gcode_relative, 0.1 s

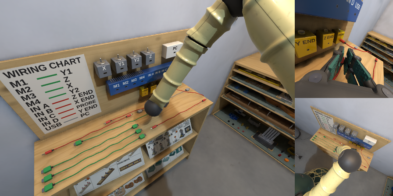R 749 -365 885, 49 -82 -30, -85 -52 1, 11. Camera 277 96 1387, 64 -42 -64, -55 -84 1

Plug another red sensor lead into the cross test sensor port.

G91 G1 X-3.3 Y1.8 Z4.7 A0.0 B0.0 C3.3 S0.0
